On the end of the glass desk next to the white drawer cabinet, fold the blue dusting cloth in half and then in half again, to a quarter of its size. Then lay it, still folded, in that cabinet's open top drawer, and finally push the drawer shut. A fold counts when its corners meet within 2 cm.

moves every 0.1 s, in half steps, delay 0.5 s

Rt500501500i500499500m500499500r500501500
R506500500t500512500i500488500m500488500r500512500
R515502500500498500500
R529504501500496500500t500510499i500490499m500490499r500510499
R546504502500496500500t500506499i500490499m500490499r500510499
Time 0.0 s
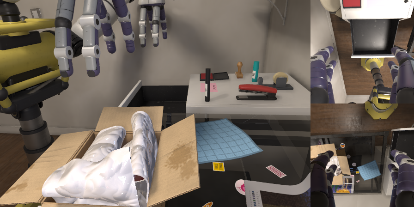C523 R468523391500600500522500598202t529383735i529616735m471616735r471384735e363462342 L498535538500600500478500402202t529617735i529383735m471383735r471617734e464472649

R566506502500494500500t500505500i500489500m500489500r500511500
R583510503498490499500t500506500i500488500m500488500r500512500
R596516502498488499500t500508500i500488500m500488500r500512500
R599522503499490497500t500508500i500488500m500488500r500512500
R597528503497490495500t500508500i500488500m500488500r500512500
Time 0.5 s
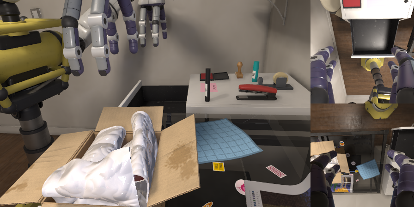C523 R474524391500600501520499598176t529398734i529600735m471600735r471400735e368463345 L498535538500600500478500402202t529617735i529383735m471383735r471617734e464471649

R597532503495490494500t500508500i500488500m500488500r500512500
R596538502495488494500t500509500i500488500m500488500r500512500
R591546503495488494500t500510500i500488500m500488500r500512500
R585556501495488494500t500510500i500488500m500488500r500512500
R584562501494488494500t500510500i500488500m500488500r500512500
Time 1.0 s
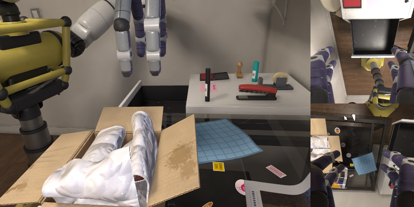C523 R499528391498600502509498600144t529410734i529581734m471581734r471419734e390471360 L498535538500600500478500402202t529617735i529383735m471383735r471617734e464471648

R577570501494488494500t500510500i500488500m500488500r500512500
R566578502494486494500t500511500i500488500m500488500r500512500
R556586503495486494500t500512500i500488500m500488500r500512500
R542590500495488496500t500512500i500488500m500488500r500512500
R528580498495490496500t500512500i500488500m500488500r500512500
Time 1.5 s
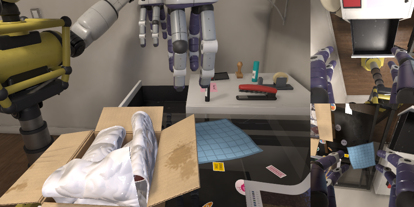C523 R523542392498600503496497600109t529427734i529562734m471562734r471438734e411487381 L498535538500600500478500402202t529617735i529383735m471383735r471617734e464471648

R521568500495492494500t500512500i500488500m500488500r500512500
R513548498495494496500t500512500i500488500m500488500r500512500
R508530500497496497500t500512500i500488500m500488500r500512500
R506514502t500512500i500489500m500489500r500511500
Rt500512500i500495500m500495500r500505500
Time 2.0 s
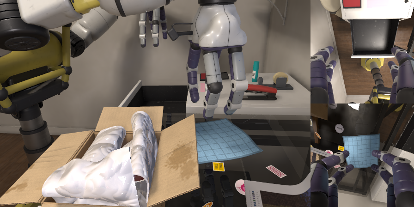C523 R535564392498600502484498599071t529446734i529543734m471543734r471457734e421503393 L498535538500600500478500402202t529617735i529383735m471383735r471617734e464472649

Rt500512500i500497500m500496500r500504500
Rt500501500i500496499m500496499r500504499
Rt500507497i500484495m500485495r500516495
Rt500504499i500496499m500496499r500504499
Rt500512497i500489496m500488496r500511496
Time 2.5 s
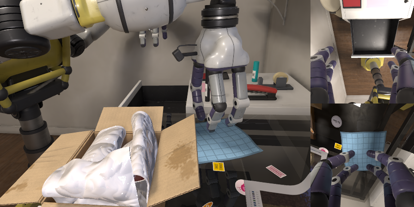C523 R537572392500600500481500598034t529466734i529526735m471526735r471474735e421505390 L498535538500600500478500402202t529617735i529383735m471383735r471617734e464472649

R498514499t500501502i500508503m500508503r500491503
R497536497
R495548496
R494544498502500501500i500504501r500497501
R496532499
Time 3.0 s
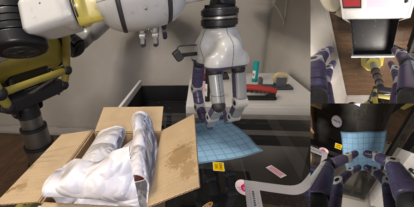C523 R537572392500600500481500598013t529478732i529516732m471516732r471484732e421505389 L498535538500600500478500402202t529617735i529383735m471383735r471617734e464472649

R498524499i500501500
R498516499
R500508500
R501506498
R500506500
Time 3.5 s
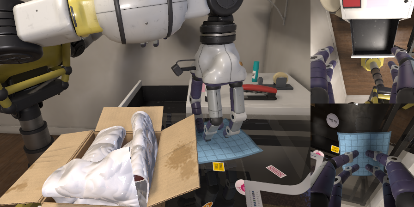C523 R536582392500600500481500598022t529476735i529524735m471524735r471476735e419508382 L498535538500600500478500402202t529617735i529383735m471383735r471617734e464472649

R500508500
Rm500501500
Rt500499500
Rr500499500
hold
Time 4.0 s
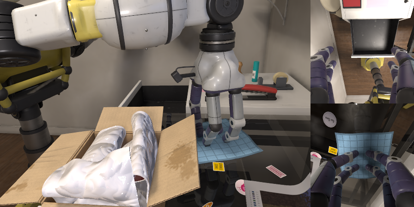C523 R536585392500600500481500598022t529476735i529524734m471524735r471476734e419509381 L498535538500600500478500402202t529617735i529383735m471383735r471617734e464472649

R500506500t500500501i500499500r500500501
Rt500504500i500496500m500496500r500504500
Rt500505500
R499508502t500505500i500496500m500496500r500505500
Rt500504500i500496500m500496500r500504500
Rt500504500i500496500m500496500r500504500
Rt500504500i500496500m500496500r500504500
R500506500t500504501i500496501m500496501r500504501
Rt500503501i500496501m500496501r500504501
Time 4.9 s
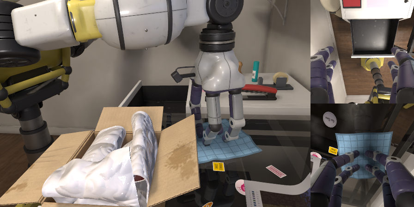C523 R536585392500600500481500598015t529480734i529521734m471521734r471479734e419509381 L498535538500600500478500402202t529617735i529383735m471383735r471617734e464472649

Rt500504500i500496500m500496500r500504500
Rt500505500i500494500m500495500r500505500
Rt500501500i500498500m500494500r500506500
hold
Rt500508497i500490496m500491496r500510496
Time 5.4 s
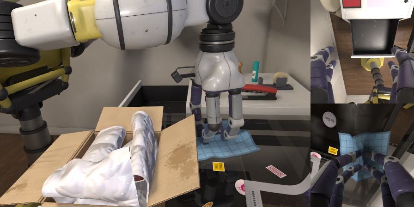C523 R536585392500600500481500598001t529488734i529514735m471514734r471486734e419509381 L498535538500600500478500402202t529617735i529383735m471383735r471617734e464472649

R500510500t500517493i500478490m500478489r500522489
R500508500t500525488i500466483m500467482r500533482
Rt500526487i500463481m500464481r500535481
Rm500465481
Ri500464481
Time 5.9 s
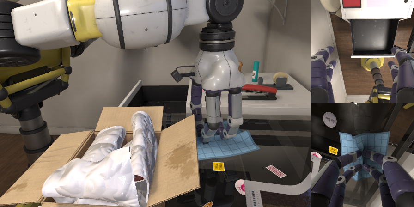C523 R536584392500600500481500598000t529488736i529514736m471513736r471488736e419508380 L498535538500600500478500402202t529617735i529383735m471383735r471617734e464472649

hold
hold
R500496500
R500492500i500465482m500466482r500534482
R500488500t500515492i500476488m500478488r500522488
